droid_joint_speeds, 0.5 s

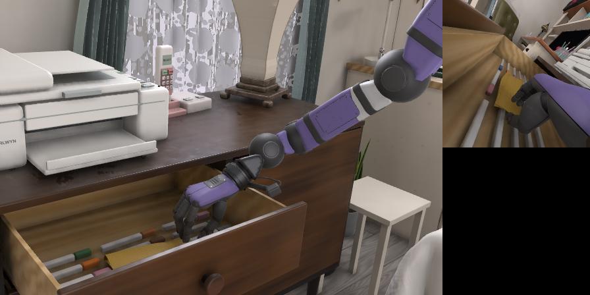R joints -14 20 37 -51 -17 -32, 382 326 612, 6 30 -95, 17 94 30, 23, tips 15 28 122, 21 66 123, 4 67 123, -13 67 120, -28 68 108. Torso joints 501. Base. Camera -305 859 1123, 71 -61 -34, -63 -77 7

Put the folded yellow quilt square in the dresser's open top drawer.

[0.01, -0.25, 0.88, -0.14, -0.57, 0.53, 0.55, 0.000, -0.022, 0.000, 0.000, 0.024, 0.000, 0.000, 0.024, 0.000, 0.000, 0.024, 0.000, 0.000, 0.023, -0.002, 0.000, 0.000, 0.000, 0.000]
